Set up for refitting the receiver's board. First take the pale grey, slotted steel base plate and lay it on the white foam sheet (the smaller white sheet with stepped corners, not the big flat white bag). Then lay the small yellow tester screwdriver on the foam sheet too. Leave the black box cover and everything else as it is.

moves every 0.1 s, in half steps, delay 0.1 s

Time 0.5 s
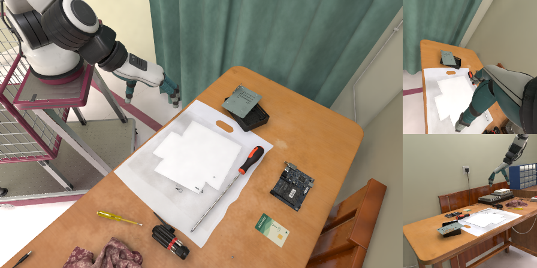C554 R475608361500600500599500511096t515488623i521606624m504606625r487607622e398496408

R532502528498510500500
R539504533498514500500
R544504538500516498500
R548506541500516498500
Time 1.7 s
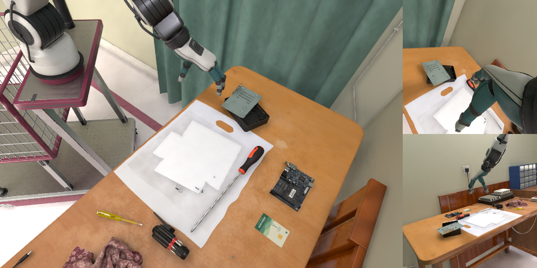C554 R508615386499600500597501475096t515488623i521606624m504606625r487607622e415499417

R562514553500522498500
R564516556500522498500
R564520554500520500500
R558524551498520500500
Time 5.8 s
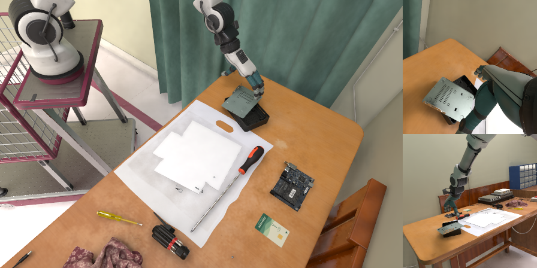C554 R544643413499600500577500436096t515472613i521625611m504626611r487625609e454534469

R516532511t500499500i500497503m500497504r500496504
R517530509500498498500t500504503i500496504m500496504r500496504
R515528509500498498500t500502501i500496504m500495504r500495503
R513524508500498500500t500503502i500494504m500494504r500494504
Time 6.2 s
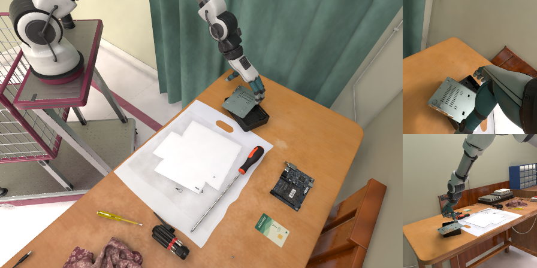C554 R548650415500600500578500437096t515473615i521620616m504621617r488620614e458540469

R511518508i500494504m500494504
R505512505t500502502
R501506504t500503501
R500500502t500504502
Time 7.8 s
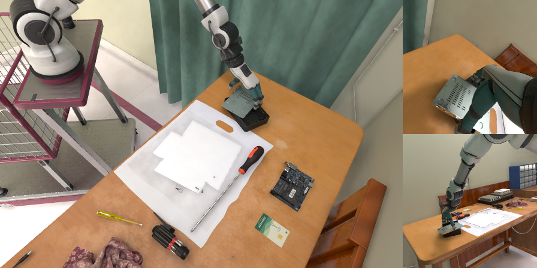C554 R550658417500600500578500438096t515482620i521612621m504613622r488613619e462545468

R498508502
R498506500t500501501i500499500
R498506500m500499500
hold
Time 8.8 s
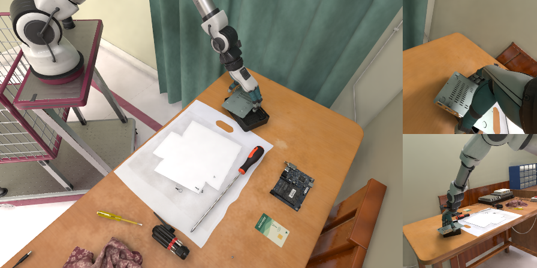C554 R550661417500600500578500438096t515483621i521611621m504611622r488612619e464547468

Rt500503501i500499501m500500501
Rt500508502i500496501m500497501
Rt500514503i500492502m500495501
Rt500498499i500499500m500499500
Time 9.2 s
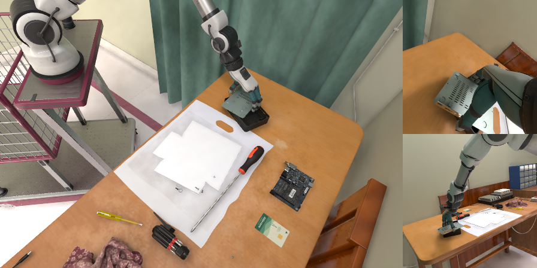C554 R550661417500600500578500438096t515490623i521607623m504610623r488609621e464547468

Rt500501500i500498501m500499500r500496501
Rt500507502i500493503m500498501
Rt500515503i500490503m500496501r500498501
Rr500499500
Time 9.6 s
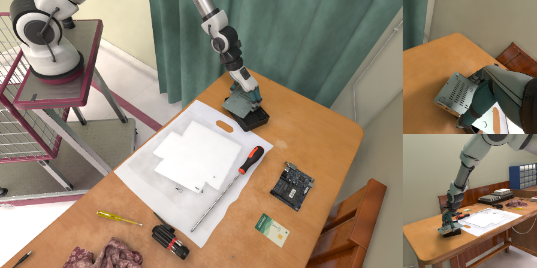C554 R550661417500600500578500438096t515493624i521605624m504607624r488606621e464547468

Rt500514502i500491503m500496501r500498500
Rt500516503i499485504m500491502r500492500
Rt500517503i499484504m500490502r500496501
Rt501520503i499483503m500490501r500496501
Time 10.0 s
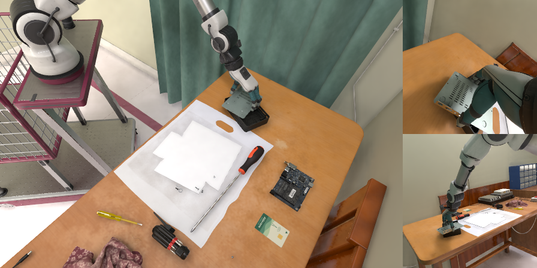C554 R550661417500600500578500438096t515493624i521604625m504605625r488603621e464547468

Rr500497501
hold
hold
R498502502
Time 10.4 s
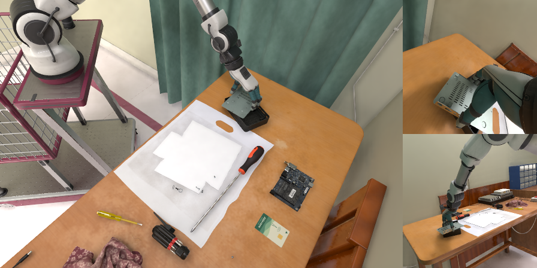C554 R550660417500600500579499438095t515493624i520603625m504604625r488601622e463546468

Rt500518503i500488503m500493501r499500500
Ri500491502m500493501r500499500
Rt500515501i501490501
hold
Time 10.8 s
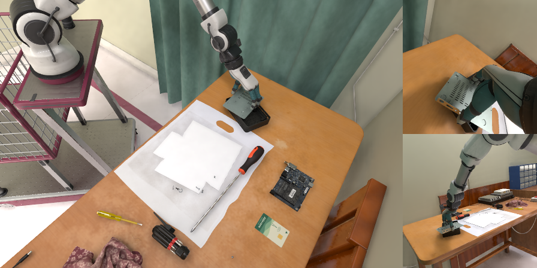C554 R550660417501600499578499438087t515498626i520598626m504602625r487600622e463546468

Rt500517501i500489501m500492501r500498500
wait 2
R496502501t500515502r500498500
R496496499t500513502i500490502m500493501
R498492500t500509501i501493501m500494501r500501500
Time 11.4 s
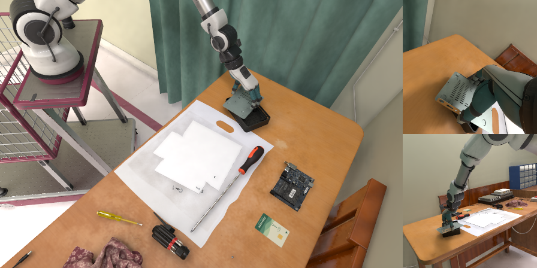C554 R550660417501600499578499438086t515499625i520598625m504602625r488597622e463546469

R498488500t500497500i501501501m500500501r500506500
R500490500t500487496i501509497m500506499r500512498
R502492498500500500500t500489497i500508498m500504500r500508500
R505496497t500484493i500514493m500511495r500512495
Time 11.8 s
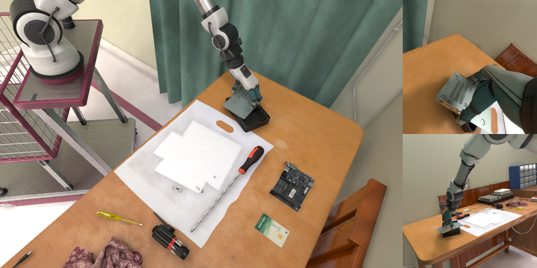C554 R550659417500600500578500438093t515494625i521602626m504603625r488603622e463546468

Ri500513494r500508496
R500496500
R500496500t502497498m500502499
hold
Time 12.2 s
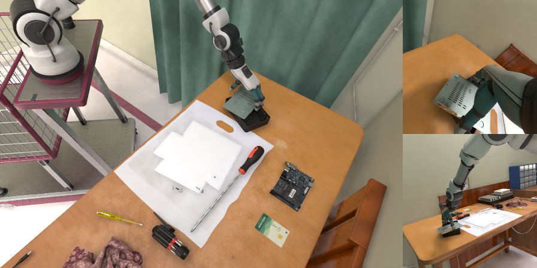C554 R551659416500600500578500438096t515479618i521612622m504614621r488614617e463546468

Rt501500500
Rt498500500i500501499m500499501r500499501
R500498500t500502501i500501499
R502500500t499503501i500500499m500498501r500498501
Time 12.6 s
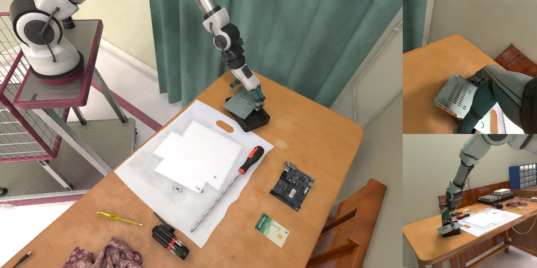C554 R551659416500600500578500438096t517479618i521612622m504614621r488615617e463546468

R502504498i500504498
R502506498i500502499
R502508498t499502501i500505498m500499501r500499501
R500508500t499501501
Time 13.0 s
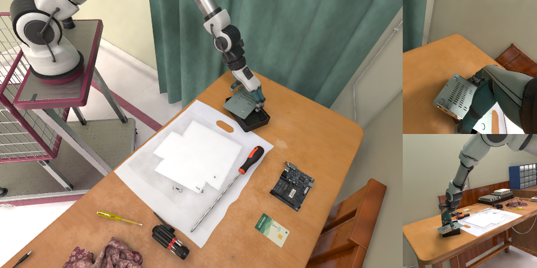C554 R552660416500600500579500438096t516482619i521609623m504612622r488613618e464548467

R498508500i500500499m500501500r500498501
R498504500t500501501i501500500m500498501
R498504502i500498500
R498496502m500498501
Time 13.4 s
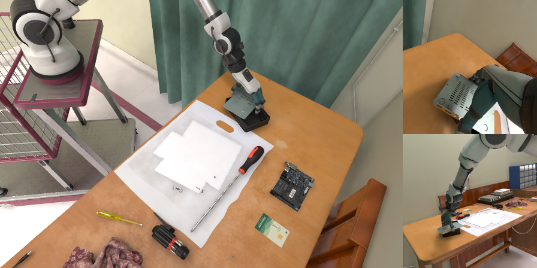C554 R553662415500600500578500438096t515483620i521611622m504612622r488611619e465549467

Ri500497501
Ri500497501
hold
R498498502
hold
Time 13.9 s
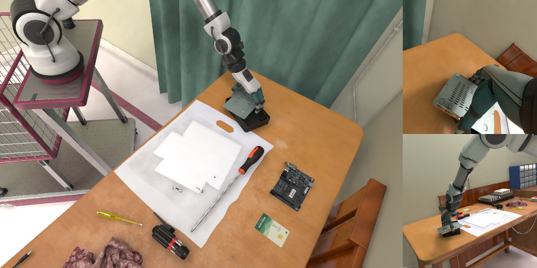C554 R553662415500600500578500438096t515484621i521610622m504610623r488611619e465549467

R496498501t500502500i500499500r500498502
R494496497t500507502i500496501m500498500
R495496495t500514504i500492503m500495501r500498501
R497498495t500519504i500490503m500494501
R498502500t500516503r500496501
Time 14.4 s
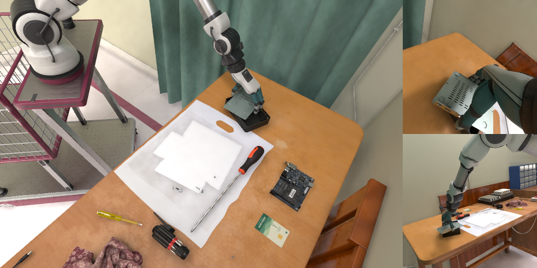C554 R552662415500600500578500438096t515492623i521606623m504607624r488609621e465548466

R498504500i500492502m500497501
R498506500m500496501
R498496500r500497501
Rt500514502i500490503m500495501
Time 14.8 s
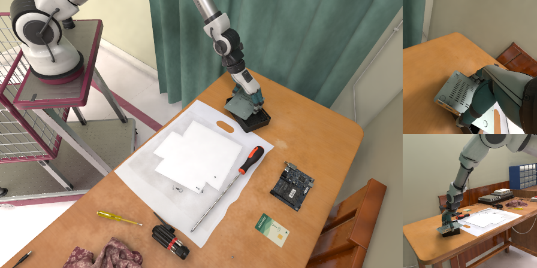C554 R552662415500600500578500438096t516494624i521605623m504606624r488606622e465548466

Rt500519504i500485505m500489502
hold
Rt499520503m500490501
Rm500492501r500499500
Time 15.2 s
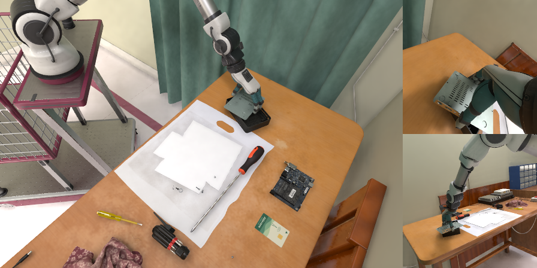C554 R552661414500600500579500438096t515491624i521605625m504605625r488605622e465548466

Ri499487503
R498498502i499486503
R498496502m500491500r500498501
R498492500t500521503r500497501
R498488500i500485504
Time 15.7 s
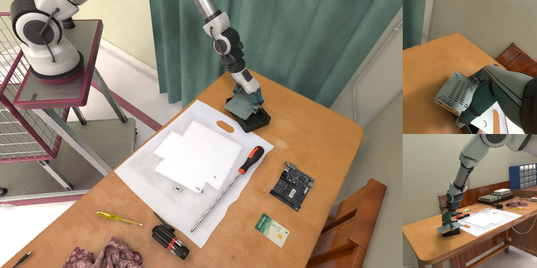C554 R552661415500600500579500438096t515493624i521605624m504605625r488606622e465548466

R498484502
R498482502
R498480500t500514501i500496501m501488501
R498476500i500499500m501486501
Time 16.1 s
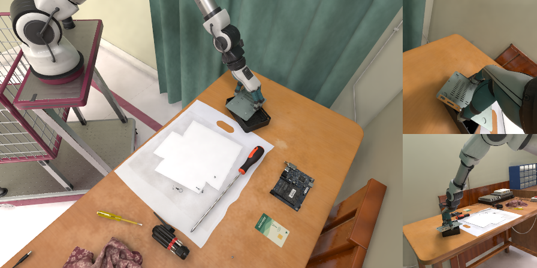C554 R552658415500600500579500438073t515508627i520592628m504600625r488603623e464546467

R498476502t500506500i500497500m500496501
R498476502t500505499i500496499m500499500
R498504500i500498499
Rm500499500
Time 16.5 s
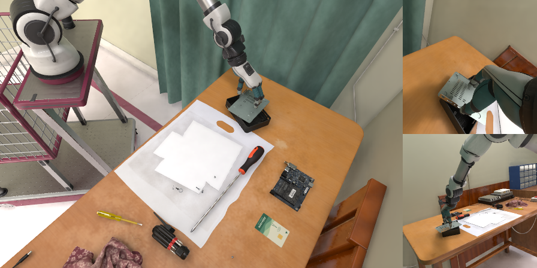C554 R552654415500600500578500438057t515517627i520586629m504592626r488603623e462544467

Rt500503499i500498499m500496500
Rt500504499i500496499
Rt500503499i500496499
Rt499480498i501509498m500503499r500492500
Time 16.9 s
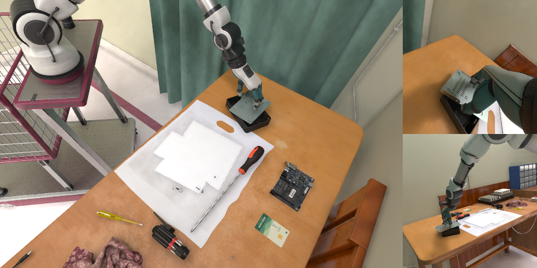C554 R552657414500600500578500438050t516521626i520583627m504589626r488603623e463545467

Rt499477499i501512499m500506500r500495499
Rr500496499
Rm500503500r500498499
Rt501492500i500507500m500507500r500504500
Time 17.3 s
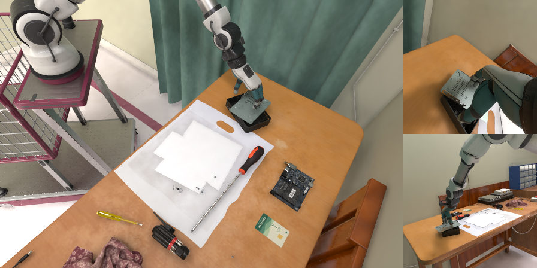C554 R552657414500600500578500438079t514500625i521594626m504594626r488597622e463545467

R500496500t501490499i500508500m500510500r500508500
R500496498t500493499i500507499m500508500
R503496494502500502500t500488495i500513494m500514495r500514495
R508496491504502503500t500493497i500508496m500507497r500507498
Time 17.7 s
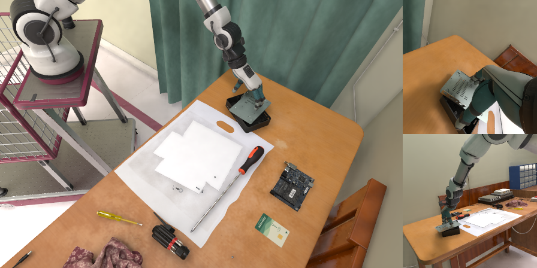C554 R552657414500600500578500438096t515490624i521602625m504604626r488604622e463545467

R510496490503502505500t500490495i500510495m500510496r500509496
R510494490503502505500i500505497
R510496488505502505500m500504498
R513496486505504505500
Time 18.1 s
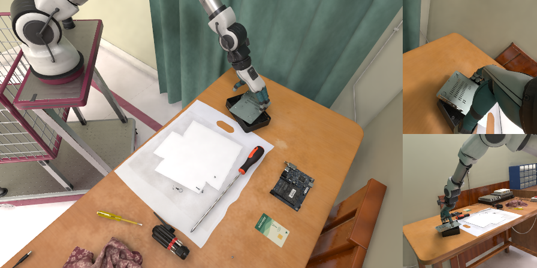C554 R554656412496600503577505437096t515480619i521613619m504615621r488615617e465547465

R510500488505504507500
R510502491505502507500
R505504495
R500508498502502502500
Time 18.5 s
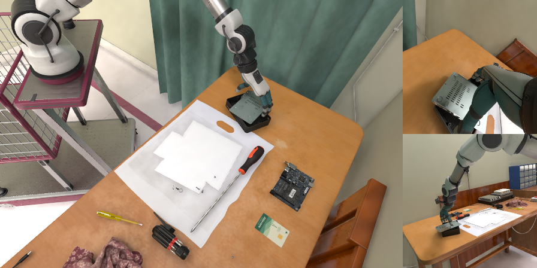C554 R557657409491599507576511436096t515479618i521614619m504615620r488615617e468550462

R500506502
R500502500502500500500
hold
hold
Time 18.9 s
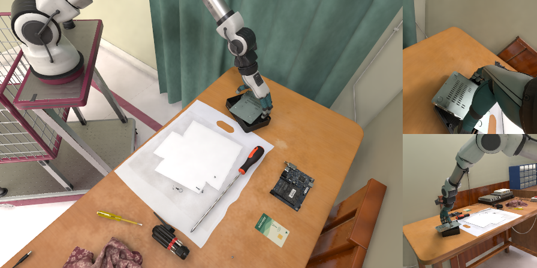C554 R557659409491599508575512435096t515479618i521614619m504615620r488615617e469551461

hold
hold
R495496503
R495496507
R494496509
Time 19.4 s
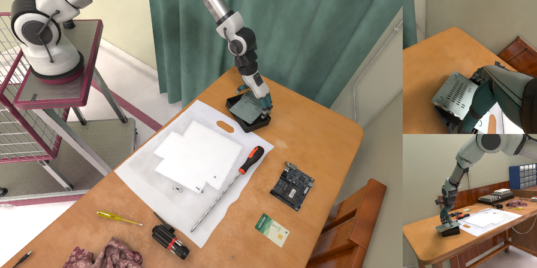C554 R557659409491599508575512436096t515479618i521614619m504615620r488615617e469551460

R492496509
R490498510
R490498510
R490498510
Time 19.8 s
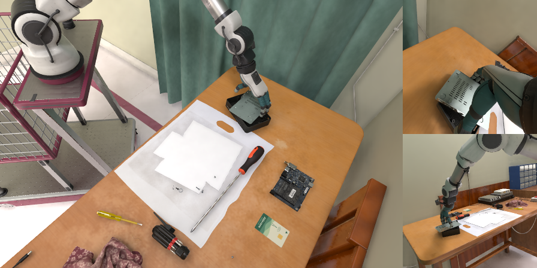C554 R555659411491599508575512436096t515479618i521614619m504615620r488615617e468550462

R488500508
R488500508
R491502507m500499500
R490502509
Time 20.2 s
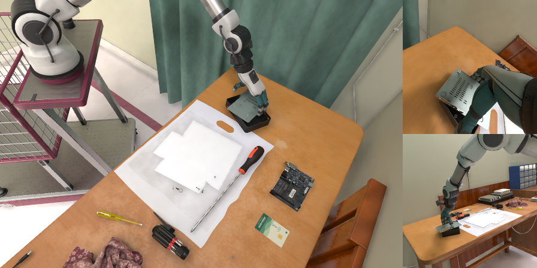C554 R554659413491599508575512436096t515479618i521615619m504616620r488615617e467549463

R490502509
R491500507
R491502505
R493500505
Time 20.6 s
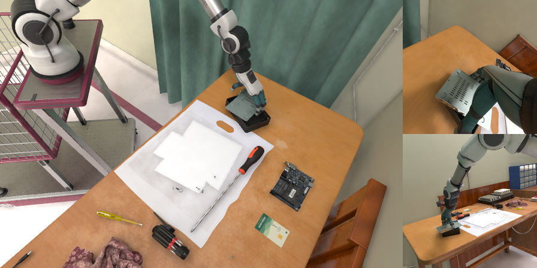C554 R552661414491599508575512435096t515479618i521615619m504615620r488615617e467549464

R495498505
R495498505
hold
hold
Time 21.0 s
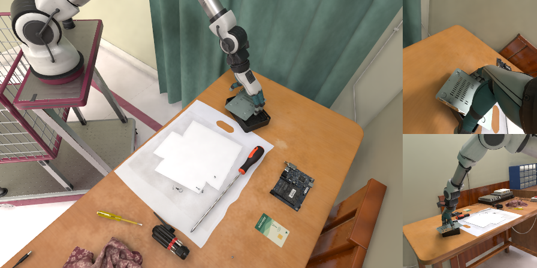C554 R551661415491599508575512436096t515479618i521615619m504615620r488615617e466549464

hold
Rt500503501i500501500r500497501
R498498502t500508503i500498501m500498501r500495503
R498500502t500513504i499495502m500497501
hold
R498498500t500511503i500494502m500497501
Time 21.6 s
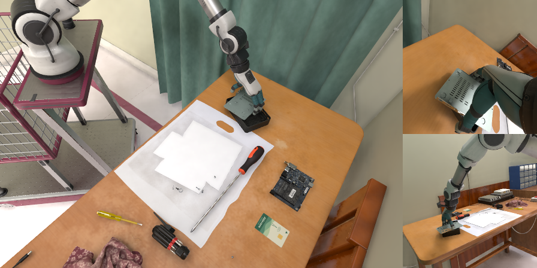C554 R551662415491599508575512436096t515488621i521612620m504613621r488611619e466549464

Rt500509502i500495502m500497501
hold
Rt500505501i500496502m500498501r500499501
Rt500505501i500495502m500498501r500498501
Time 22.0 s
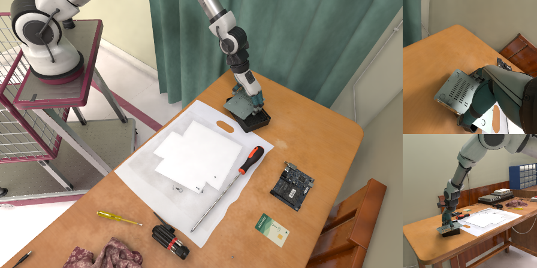C554 R551662415491599508575512436096t515496624i521609621m504610622r488610620e467549464

Ri500494502m500498501
Rt500506502m500498501r500498501
Rm500498501
Rt501507501
Rt501508501i500494502m500498500r500498500
Rt501509501i500493503m500495501r500497500
Rt500514504i500487506m500491503r500496501
Rr500498501
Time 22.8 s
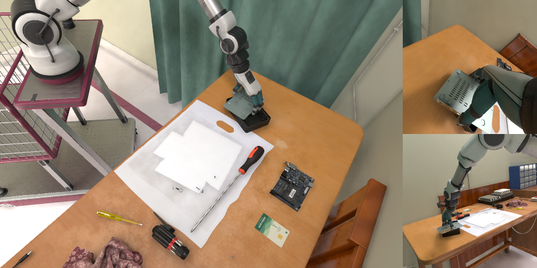C554 R551662415491599508575512436096t515496624i521608622m504607623r488608621e467549464

Rt500516503r500496501
Ri499488504m500496501r500499500
Ri499489503
hold
Rm500496500r500498501
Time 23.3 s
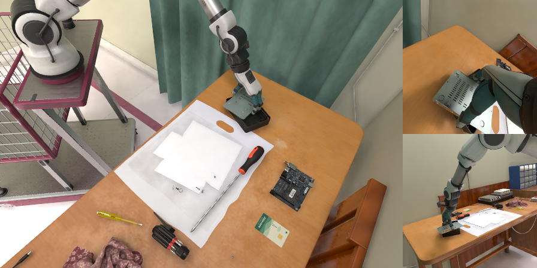C554 R551661415491599508575512435096t515493624i521607624m504605626r488606621e466549464

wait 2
R498498502
R498496502
R498494502
R498492502
R498488502
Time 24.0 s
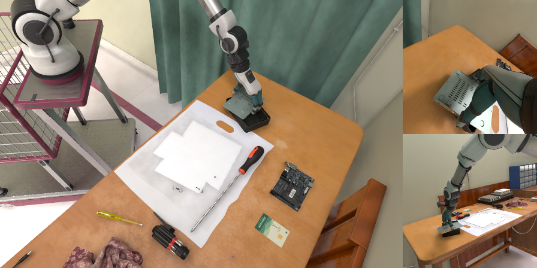C554 R551661415491599508575512436096t515493625i521607624m504605625r488606622e466549464

R498486502
R498484502t500518503i500490503
R498484500
R498482500
